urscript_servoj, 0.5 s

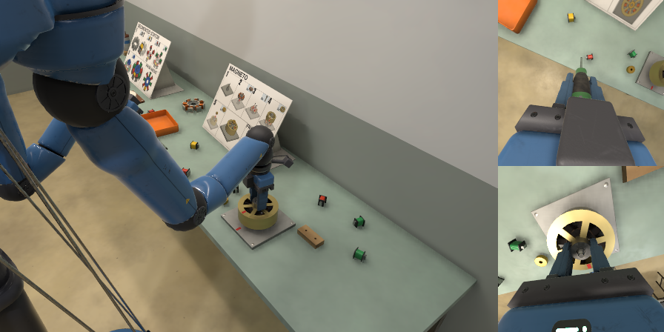R joints -8 18 79 0 -97 -149, 544 -153 84, 0 0 -100, -40 -92 0, 35. L joints 6 -10 136 3 -95 -5, 449 242 241, 52 0 -85, 0 -100 0, 30. Torso joints 795. Base. Camera -134 -668 836, 63 51 -59, 64 -77 1
servoj([-0.1348, 0.3198, 1.3726, 0.0006, -1.6950, -2.5953]) # right
rq_move(161) # right
servoj([0.1081, -0.1716, 2.3719, 0.0605, -1.6522, -0.0888]) # left
rq_move(173) # left
set_torso([0.795])
set_base([0.000, 0.000, 0.0000])

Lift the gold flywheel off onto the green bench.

servoj([-0.1355, 0.3421, 1.5600, 0.0012, -1.9031, -2.5944]) # right
rq_move(255) # right
servoj([0.1099, -0.1751, 2.3756, 0.0618, -1.6506, -0.0901]) # left
rq_move(254) # left
set_base([0.000, 0.000, 0.0001])
